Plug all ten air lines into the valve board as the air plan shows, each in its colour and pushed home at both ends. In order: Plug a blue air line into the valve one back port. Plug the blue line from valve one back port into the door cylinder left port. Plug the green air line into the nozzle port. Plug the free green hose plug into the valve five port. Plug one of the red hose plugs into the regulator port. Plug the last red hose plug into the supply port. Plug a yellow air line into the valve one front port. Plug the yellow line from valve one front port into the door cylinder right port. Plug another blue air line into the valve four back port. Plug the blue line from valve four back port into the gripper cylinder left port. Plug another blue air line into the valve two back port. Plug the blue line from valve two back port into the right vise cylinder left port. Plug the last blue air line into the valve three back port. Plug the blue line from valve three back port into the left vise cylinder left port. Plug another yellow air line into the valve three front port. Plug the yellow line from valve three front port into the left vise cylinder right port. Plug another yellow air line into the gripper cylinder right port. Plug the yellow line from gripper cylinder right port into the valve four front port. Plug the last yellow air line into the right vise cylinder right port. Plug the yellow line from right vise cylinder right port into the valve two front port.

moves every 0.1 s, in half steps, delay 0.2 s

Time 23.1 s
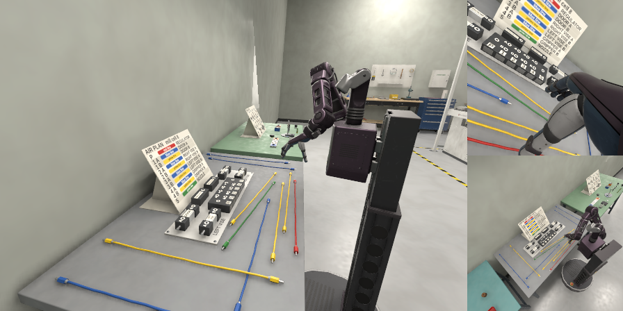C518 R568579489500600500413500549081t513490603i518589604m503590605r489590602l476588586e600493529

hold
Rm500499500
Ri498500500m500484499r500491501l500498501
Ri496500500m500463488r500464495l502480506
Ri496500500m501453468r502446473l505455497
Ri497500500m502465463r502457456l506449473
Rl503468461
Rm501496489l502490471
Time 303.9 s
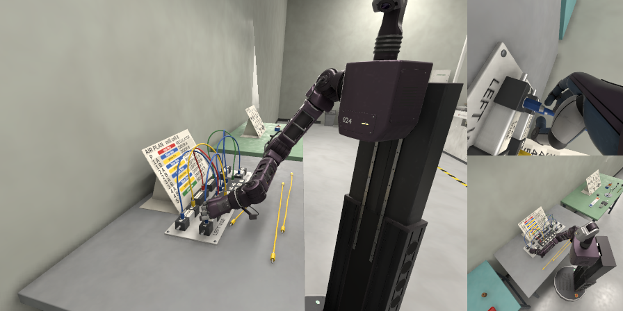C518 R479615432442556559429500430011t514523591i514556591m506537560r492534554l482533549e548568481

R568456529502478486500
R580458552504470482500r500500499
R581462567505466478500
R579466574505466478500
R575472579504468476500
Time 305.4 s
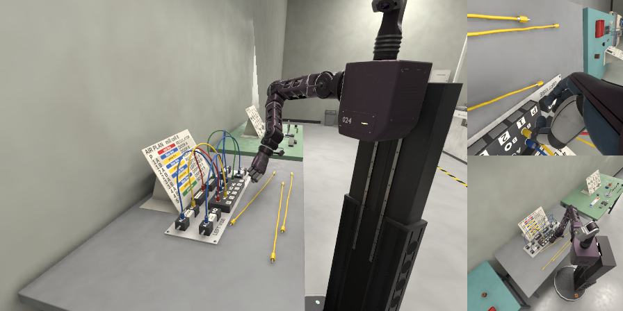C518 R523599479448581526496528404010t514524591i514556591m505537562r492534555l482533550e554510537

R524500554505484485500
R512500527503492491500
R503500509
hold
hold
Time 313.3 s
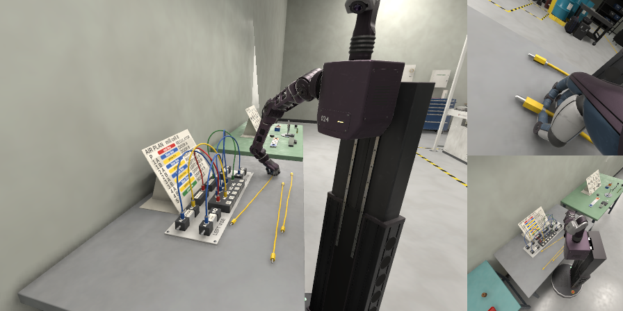C518 R562634568509598519591500460000t515530590i517546591m505537555r492534549l482534544e552533541

R468440458489514513500r500501499l500501499
R454436441486520518500t502514493i501487492
R443436431482522523500t503516491i503485490
R438444427479524527500t503518489i503483488
R435450428479524527500t503520487i504482486
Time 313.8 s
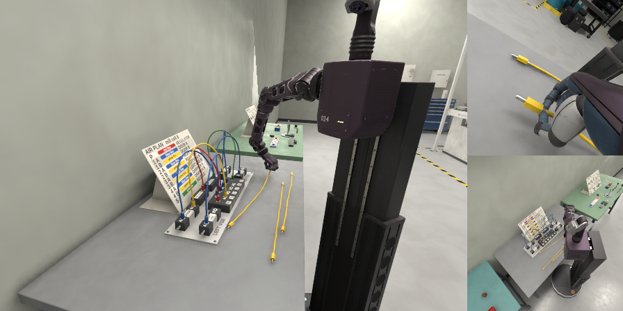C518 R556623561502599513588505452000t514530590i516545591m505538553r492535548l482535543e545517544

R435460430476524528500t504522485i505480484
R436468433476522528500t504523484i505479483
R435474434475522530500
R439474436476522528500
R444472433474522527500
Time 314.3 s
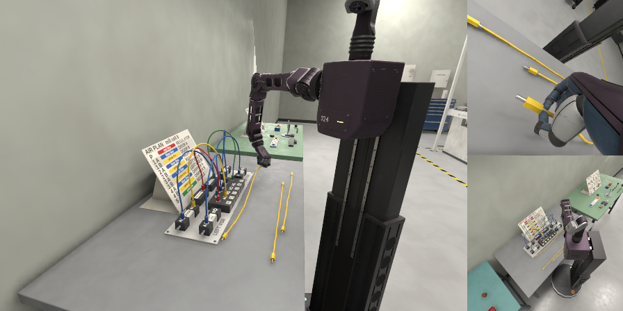C518 R540612544481598497575513435000t514531590i516545591m505538553r492536547l482535543e535502540

R447468432474522527500
R450466429475522530500
R454466430478522529500
R450472433476522528500
R446484434476522528500
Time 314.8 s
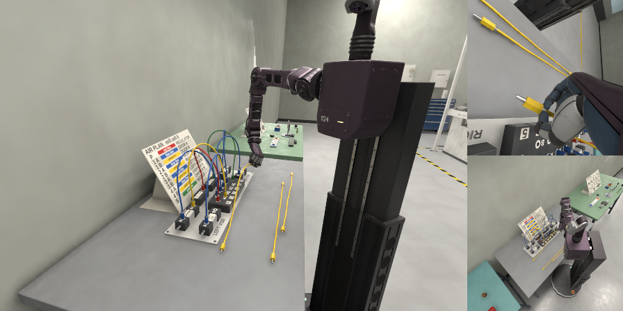C518 R526605527457589484558513420000t514531590i516545591m505538553r492536547l482535543e535496539

R439498436475522530500
R434510438475522530500
R431520441476520528500
R428528445479520527500
R436528452482518523500
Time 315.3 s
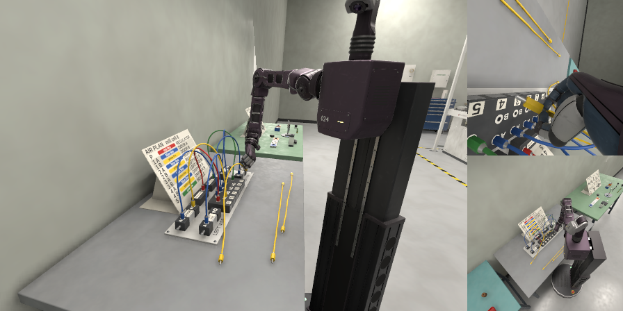C518 R511602512434572478539508408000t514531590i516545591m505538553r492536547l482535543e537500541

R451524463486514518500
R470514475492510512500
R485506487t504522485i505480485r499501499
R497502495499502502500t503518489i504484489m500501499l500500499
R501500498t502513493i502488493m500501498
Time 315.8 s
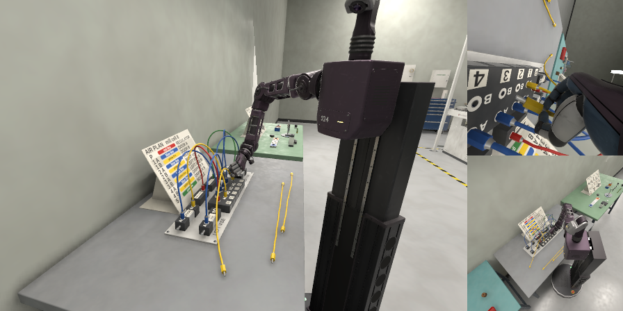C518 R497607502420557478526500403000t514531590i516545591m505538553r492536547l482535543e540516542

Rt502512494i502489494m500500499
hold
hold
R498506493
R493514489499500502500
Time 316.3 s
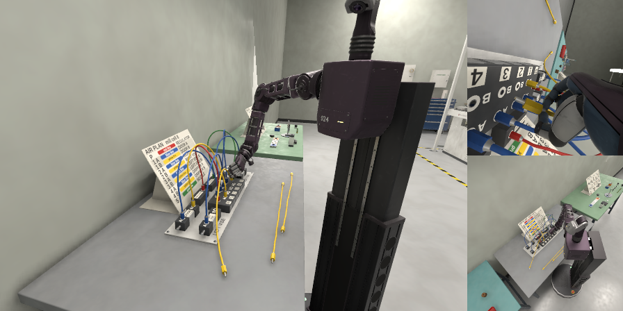C518 R497607501420556479525500403000t514531590i516545592m505538552r491536547l481535542e541517542

R490522486
R492526487499500504500
R495522490
R498514493
hold
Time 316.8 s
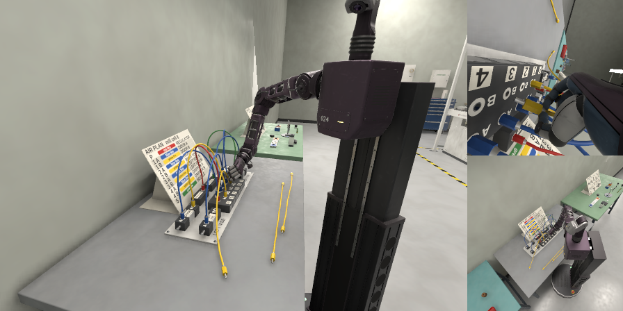C518 R495611499419555478525500403000t514531591i516545592m505538552r491536547l481535542e541522541

hold
hold
hold
hold
hold
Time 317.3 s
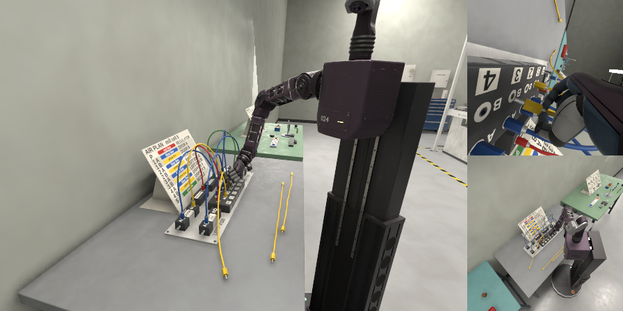C518 R495613499419554478525500403000t514531591i516545592m505538552r491536547l481535542e542524540

R502500501
hold
R501500498
hold
hold
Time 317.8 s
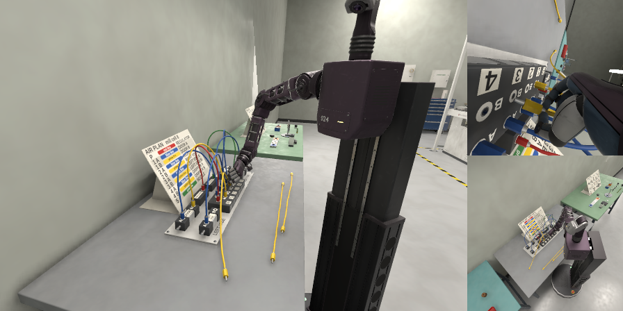C518 R495613499419554478525500403000t514531591i516545592m505538552r491536547l481535542e542524540

hold
R502500494
R503502492
R503506492
R502508494
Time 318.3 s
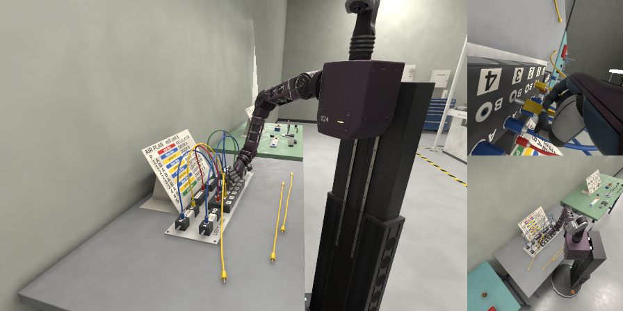C518 R495613499419554478525500403000t514531591i516545592m505538552r491536547l481535542e542524540

R501506498
R502504501
R504500501
R508498503
R509498505503500499500t503513493i502487492m500500501l500500501
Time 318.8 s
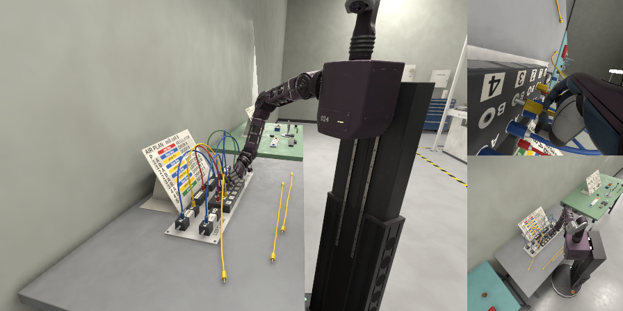C518 R495614498419554478525500403000t514531591i516545592m505538552r491536547l481535542e542526540

R510498508t503516491i502485490
R510498509t504518489i503483488
R510500509501500498500t504520487i504481486
R510500508501500496500t505522485i505480484
R510502508t505523483i505478482
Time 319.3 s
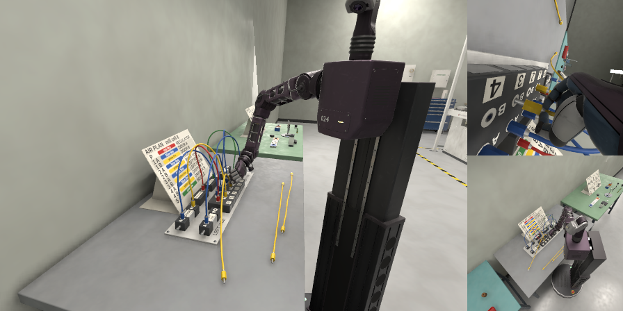C518 R497613500419554479525500403000t513531590i516546592m505538553r491536547l481535543e542524541

R509504505
R507508504
hold
hold
hold
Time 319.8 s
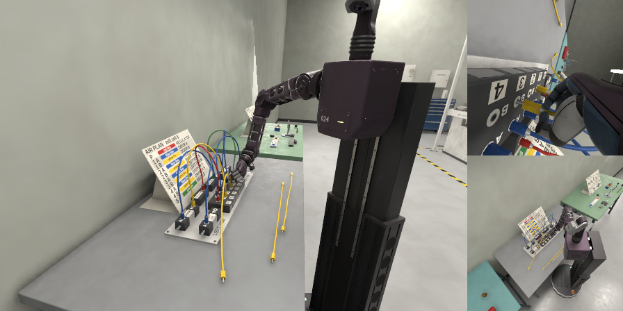C518 R498614501419555479525500403000t513532590i516546592m505538553r491536547l481535543e542523541

R504506506t506524481i506477480
R507508511t506525480i506476479
R505512510i506476478
R504516506t506525480
R504520501
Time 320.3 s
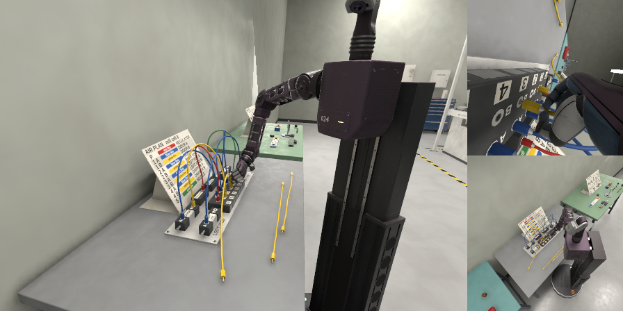C518 R498614502419555479525500403000t513532590i516546592m505538553r491536547l481535543e543524541

R506524502
hold
hold
hold
R505514504
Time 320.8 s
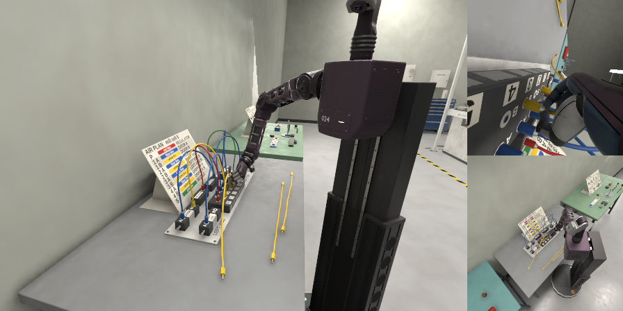C518 R498616502419555479525500403000t513533590i515547592m505538553r491536547l481535543e543526540

hold
hold
R505508504t506524481i506475479
R505504504t505517488i505481486m500499502r500500501l501500501
R505500504t502503498i501495496m500498506r501498505l501498504
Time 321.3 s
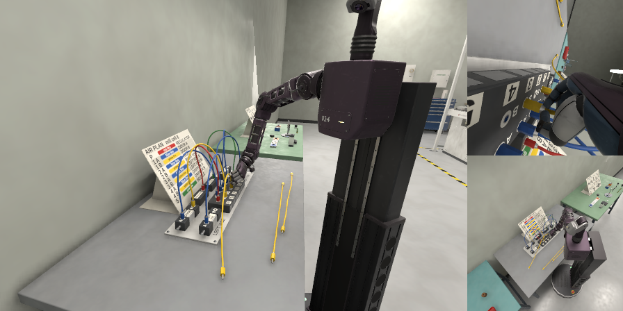C518 R498616502419555479525500403000t513533590i515547592m505538553r491536547l481535543e543526540

R505496504t501492500i499507499m500499505r501497506
Rt501490501i499508500m500500507r500498507
R504496501t501489501i499508499
R507490498t500495501i499504500m500500504r500500502l500500501
R513482500t500499500i500501500r500500501l500500501
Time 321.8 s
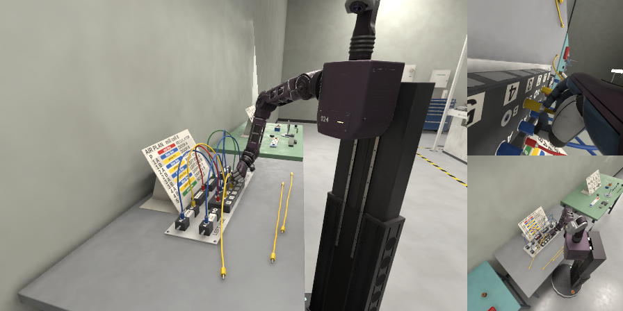C518 R499616503420556479525500403004t514528590i515552591m505536559r492534553l482533547e543525541

R522464505t500501500i500499501l500500501
R528446509t500501500l500500501
R525428513i500499500l500500501
R519420513l500500501
R513430511
